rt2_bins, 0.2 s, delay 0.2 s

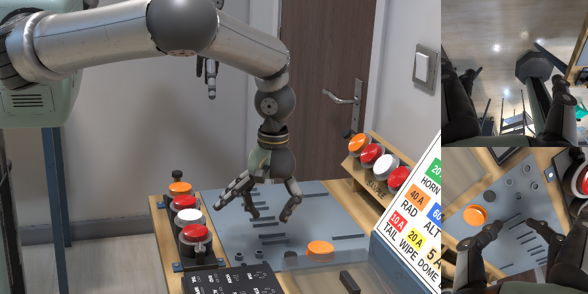R 517 -245 88, -1 0 -100, -93 38 1, 38, tips 0 -29 145, 23 102 130, 0 27 147, -23 102 129. L 447 318 194, 0 0 -100, 0 -100 0, 126, tips 0 76 145, 23 -100 131, 0 -74 147, -23 -100 131. Base. Camera 305 -1280 646, 10 92 -37, 99 -11 1

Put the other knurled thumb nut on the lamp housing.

0 133 119 110 127 129 131 178 128 128 128 128 128 128 128 128 128 128 128 128 128 128 128 128 128 128 0 128 128 128 128 128 128 128 128 128 128 128 128 128 128 128
